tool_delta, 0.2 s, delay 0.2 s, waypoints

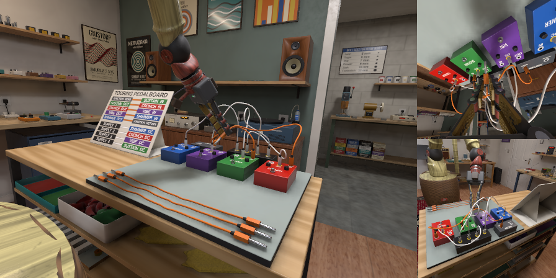R 57 103 669, 54 78 32, -48 -2 87, 12. Camera 253, 1 20 98, 100 -4 0

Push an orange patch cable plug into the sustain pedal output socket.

R455505533497459494488
